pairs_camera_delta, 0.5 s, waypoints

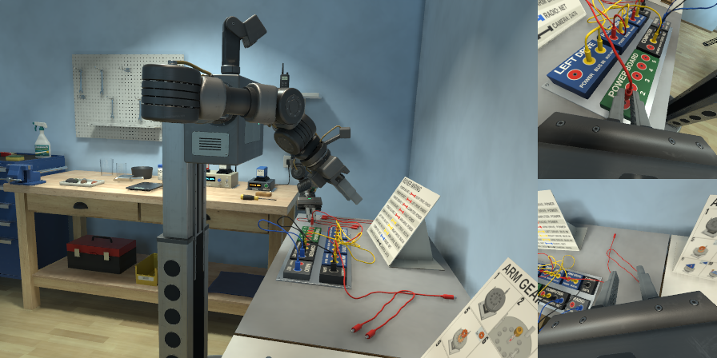R 198 42 899, 67 69 28, 23 16 -96, 32. L 190 179 1680, 4 67 -75, -100 -2 -7, 11. Base. Camera 513, 3 -99 -16

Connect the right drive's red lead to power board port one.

R: position x=+0 y=+0 z=+0 | L: position x=-1 y=+13 z=+3 rotation rx=-0.2 ry=+0.4 rz=+0.5 grip=-11 | base forward=+0 left=+0 turn_left=+0.0
